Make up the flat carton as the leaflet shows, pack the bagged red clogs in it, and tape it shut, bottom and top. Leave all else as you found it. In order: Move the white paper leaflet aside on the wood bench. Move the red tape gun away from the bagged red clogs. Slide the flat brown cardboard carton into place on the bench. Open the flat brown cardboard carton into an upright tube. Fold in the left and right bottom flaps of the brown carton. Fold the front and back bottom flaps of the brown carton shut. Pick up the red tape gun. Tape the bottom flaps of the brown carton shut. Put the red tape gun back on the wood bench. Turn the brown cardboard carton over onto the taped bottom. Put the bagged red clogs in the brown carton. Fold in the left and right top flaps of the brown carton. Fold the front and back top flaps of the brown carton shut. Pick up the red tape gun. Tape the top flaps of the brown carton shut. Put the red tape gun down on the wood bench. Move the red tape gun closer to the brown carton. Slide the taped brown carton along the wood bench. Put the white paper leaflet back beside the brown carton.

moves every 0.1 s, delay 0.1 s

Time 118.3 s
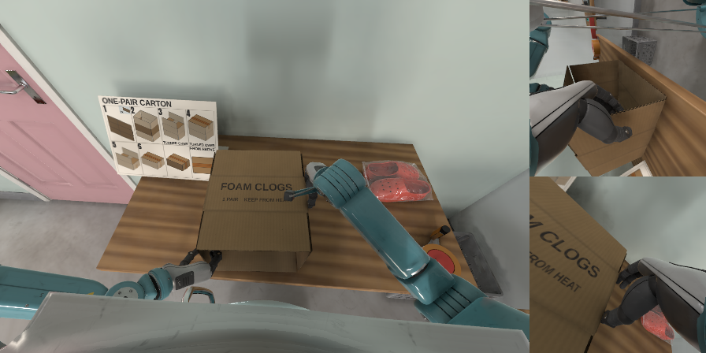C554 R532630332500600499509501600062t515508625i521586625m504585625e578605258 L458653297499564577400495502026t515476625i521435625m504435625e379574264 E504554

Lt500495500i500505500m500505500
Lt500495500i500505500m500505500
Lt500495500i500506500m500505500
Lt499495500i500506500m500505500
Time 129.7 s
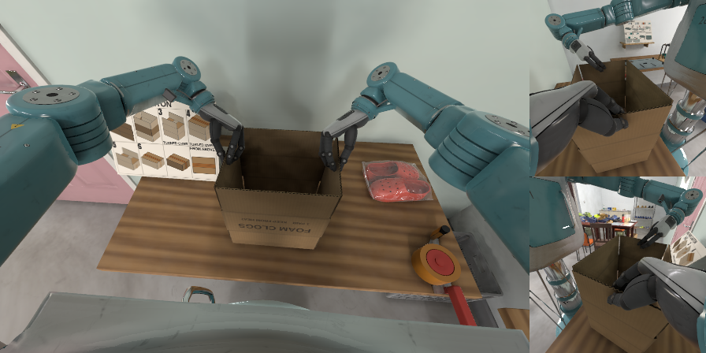C554 R544607336499577436400500501000t516540625i522553625m506552625e575557301 L477606341499576435400501502000t516461624i522450626m505448626e429553312 E504554

Rt501523490i498487494m499492496 Lt505478491i498512495m499510495
Rt500504499i500498499m500499499 L500501500t501496499i500502499m500502499
Rt500499500i500501500m500501500 Lt500501500i500499500m500499500
Rt500499500i500501500m500501500 Lt500501500i499498500m501499500
Rt500499500i500502500m500502500 Lt500501500i500498500m501498500
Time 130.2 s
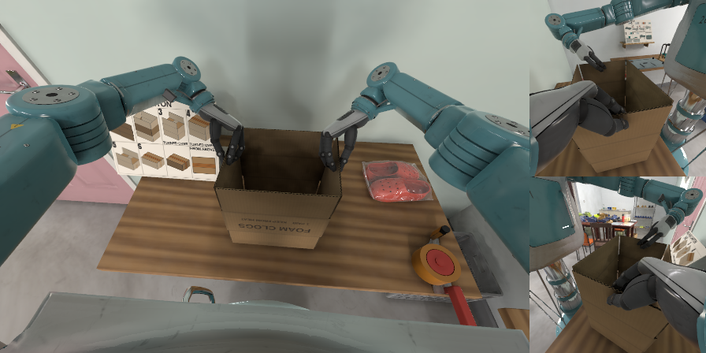C554 R544607336499577436400500501000t516539625i522554625m506553626e575557301 L477606341499576436400500502000t516463625i523449626m505447626e429553312 E504554

Rt500498500i500502500m500502500 Lt500502500i500498500m501498500
Rt500492499i500508500m500508500 Lt500507499i500489499m500492499
Rt499488499i499513500m499513500 Lt499513499i499484500m499488499
Rt499484499i499518500m499517499 Lt499516500i499482500m499484499
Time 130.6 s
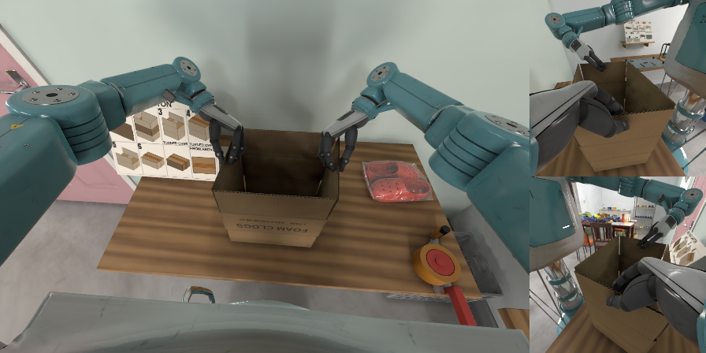C554 R545607336499577436400500501006t516536625i522558625m506556626e575557301 L477607341499576436400500501006t516465624i523445626m506443626e429553312 E504554

Rt499486500i499515501m499515500 Lt499514500i499485500m499486500
Rt500491500i500508500m499509500 Lt500507501i499492500
Rt500496500i500502500
hold
